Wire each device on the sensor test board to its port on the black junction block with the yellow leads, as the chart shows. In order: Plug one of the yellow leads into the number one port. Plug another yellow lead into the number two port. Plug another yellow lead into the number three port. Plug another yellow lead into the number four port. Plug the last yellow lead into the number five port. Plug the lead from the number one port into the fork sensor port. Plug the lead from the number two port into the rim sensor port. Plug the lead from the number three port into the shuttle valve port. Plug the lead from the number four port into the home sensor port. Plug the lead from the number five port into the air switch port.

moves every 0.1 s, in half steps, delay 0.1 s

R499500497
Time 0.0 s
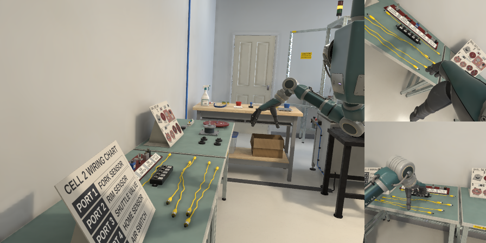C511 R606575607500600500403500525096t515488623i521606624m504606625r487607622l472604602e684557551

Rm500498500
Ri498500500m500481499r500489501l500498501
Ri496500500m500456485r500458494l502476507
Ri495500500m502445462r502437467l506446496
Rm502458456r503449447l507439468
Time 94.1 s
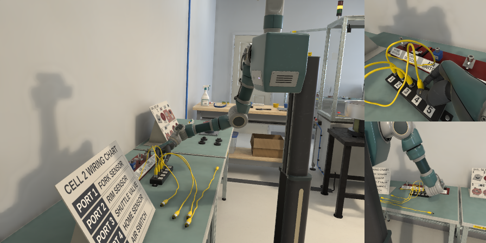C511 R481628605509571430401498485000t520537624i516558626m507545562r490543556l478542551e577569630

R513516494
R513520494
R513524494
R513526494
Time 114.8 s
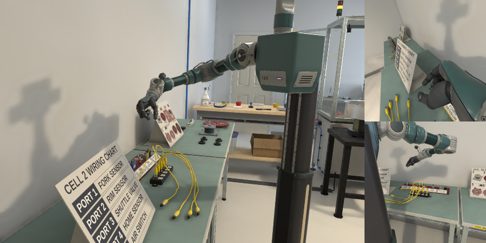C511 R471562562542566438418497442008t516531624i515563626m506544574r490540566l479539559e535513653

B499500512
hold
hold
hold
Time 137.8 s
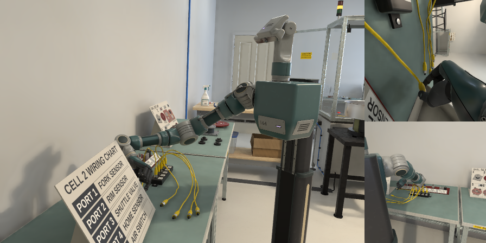C511 R466630529500571430600500500002t515535624i516558626m506545562r490542556l478542551e510586598

R503452518517542499500
R503444525522556495500
R499446535523564491500t503521492i504480492
R497456538525568487500t503519493i504481493r500501499
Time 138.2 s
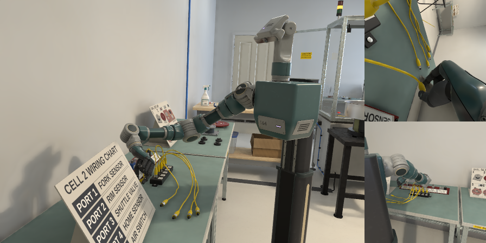C511 R464620534480580443594500467002t515535624i516558626m506545562r490542556l478542551e514585611

R493466541524568485500t503521493i503480492
R491474544521568482500t503518494i500481493e516468557
R489478543518570479500i500481492
R490482541517570477500
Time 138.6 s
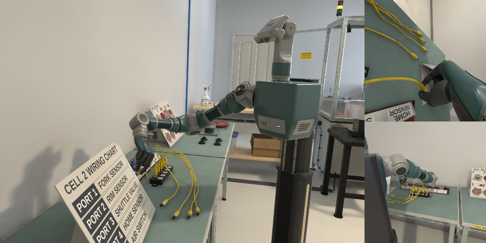C511 R462614544469590471567500426002t514535624i518559626m506545562r490543556l478542551e518580624

R490486538513570475500t505518493i501481492
R491488537510570473500
R490492534507570471500
R490494534504568472500
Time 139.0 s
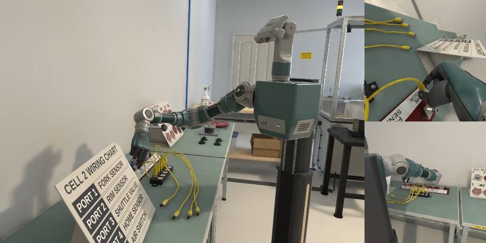C511 R459612553478597494522499402002t516534624i516558626m506545562r490543555l478542551e521574632

R488494533499568471500
R490496534497570472500
R489496536494570472500
R491496537490570475500
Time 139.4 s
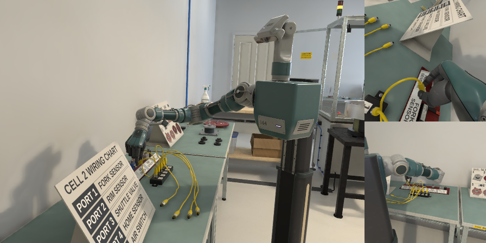C511 R457611561498600500471499404002t516534624i516558626m506545562r490543555l478542551e523570638

R491496537486570474500
R491496537483570478500
R492496538481568478500
R494498539479568482500
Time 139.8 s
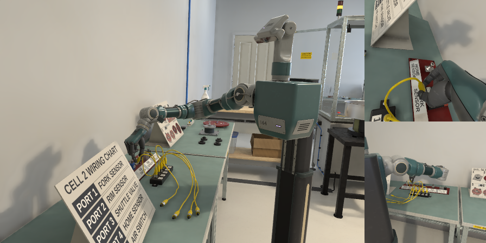C511 R455611567511599488432499426002t516534624i516558626m506545562r490543555l478542551e528564645

R494498539476570485500
R495498537474570488500e545508526
R498500537472570492500t502521492i504480492e557550515
R500500538471570493500
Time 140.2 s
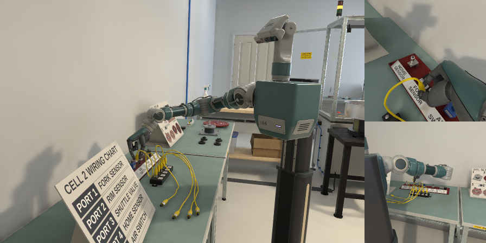C511 R453610576509592462403499475002t516534624i516558626m506545562r490543555l478542551e536560652

R499500539472570499500t502525490i504477489
R500502538473568502500t503528488i502473486
R502508534472568506500t506531486i503469484
R502514530473570509500t508534483i506467482
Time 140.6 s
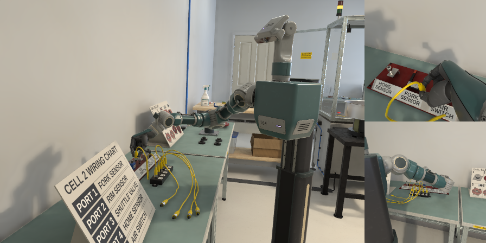C511 R451610584485582445403499525001t513535624i517558625m506545562r490543555l478542551e550577651

R503528521475568510500t509538480i507464479
R502538511478562512500
R503544502485548512500
R505540496490534508500e533560426
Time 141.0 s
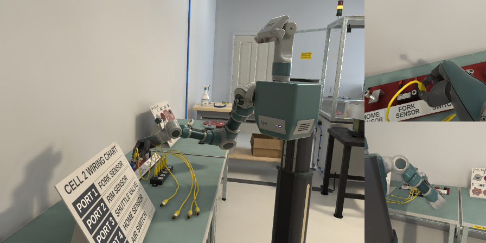C511 R450616589453570446425500566001t514535624i516558625m506545562r490543555l478542551e564600636

R504524493495518504500t508535483i507467482
Rt507531486i506470485
Rt506524490i504477490m500500499l500501499
R501500498t505519493i503483493
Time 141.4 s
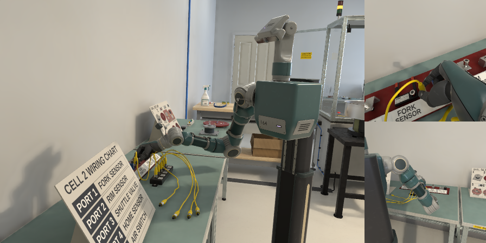C511 R450620589445567450433500574001t515535624i516558625m506545562r490543555l478542551e569609626

hold
Rm500500501
Rt502518494l500499501
hold
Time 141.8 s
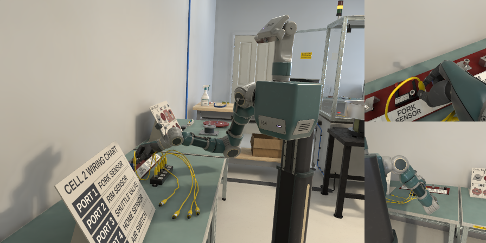C511 R450620588445567450433500574002t517535624i516559626m506545562r490543555l478543550e568609626

hold
hold
R494498491502500501500
R485500483505500503500
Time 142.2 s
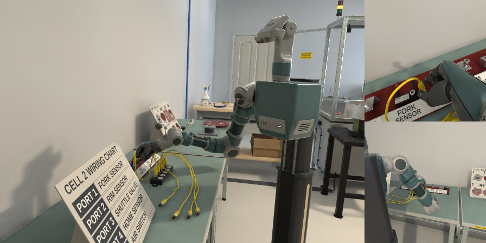C511 R450620588445567450433500574002t517535624i516559625m506545562r490543555l478542551e568609626

R473502476508500503500
R469502471509500501500
R471504475507500500500
R480506480504500500500
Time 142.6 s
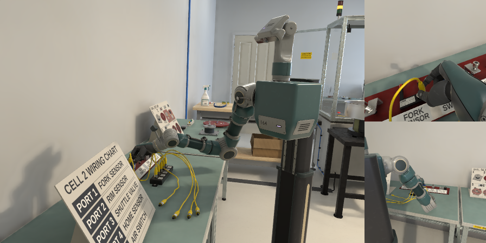C511 R444620583444569453433496574002t517535624i516559625m506545562r490543555l478542551e563610621

R488508485e484500495
R494510491e491500499
R498510496
R501510498
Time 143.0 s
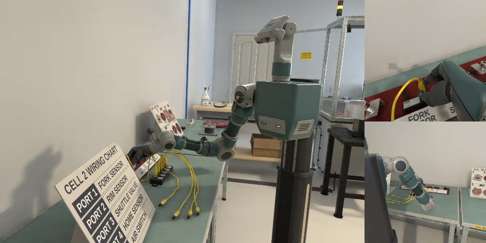C511 R441623581445569454432495574002t517535624i516559625m506545562r490543555l478542551e559611619

R503508499t500519493i503482493
R503508499
R503508499
R503508499t502520492i504480492l501500500
